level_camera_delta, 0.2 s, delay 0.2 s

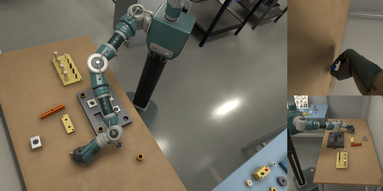R -118 963 276, -82 56 15, -18 0 -98, 6, tips 15 31 125, 16 62 126, 6 44 68, -10 41 61, -21 40 55. Base. Camera 980, 18 81 55, 98 -21 0

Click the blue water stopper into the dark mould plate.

R500479501496500482494t500508498i501492498m500500500r500500500l500500500 B500500500
